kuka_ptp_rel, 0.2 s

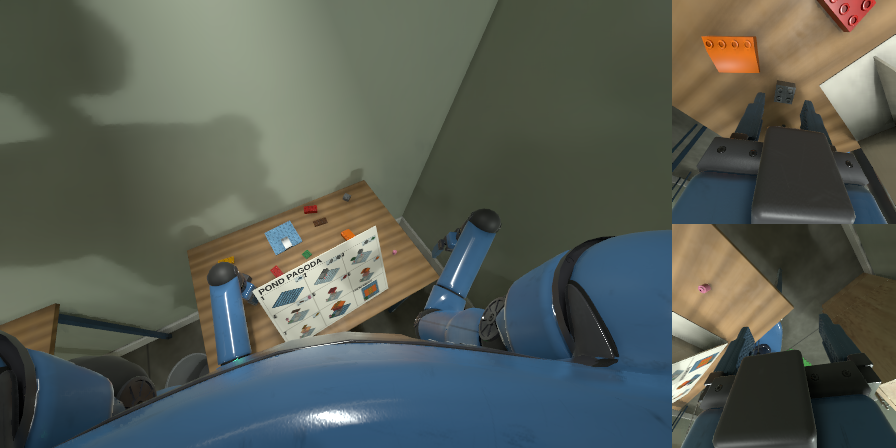R joints 40 5 105 0 -111 -25, 371 -461 907, 0 0 -100, -25 -97 0, 94. L joints 12 -13 109 0 -96 -40, 351 271 823, 0 0 -100, -47 -88 0, 52. Torso joints 747. Base. Camera 98 -10 1658, 52 -7 -85, -14 -99 0

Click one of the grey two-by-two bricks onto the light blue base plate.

R: PTP_REL {A1 -0.02, A2 0.03, A3 -0.05, A4 -0.01, A5 0.01, A6 0.02}
L: PTP_REL {A1 0.03, A2 0.01, A3 -2.97, A4 -0.01, A5 2.94, A6 0.47}
